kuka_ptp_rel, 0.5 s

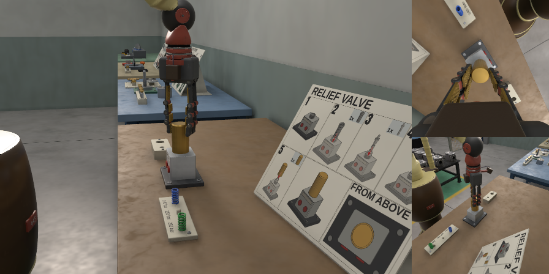R joints -16 11 30 95 1 43 128, 551 149 997, 0 1 -100, -92 39 1, 44. Torso joints 255. Camera 554 -854 1250, 6 96 -27, 100 -6 0

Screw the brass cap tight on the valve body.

PTP_REL {A1 0.26, A2 0.23, A3 -0.10, A4 -0.21, A5 0.70, A6 0.38, A7 6.75}
GRIP(34.0)
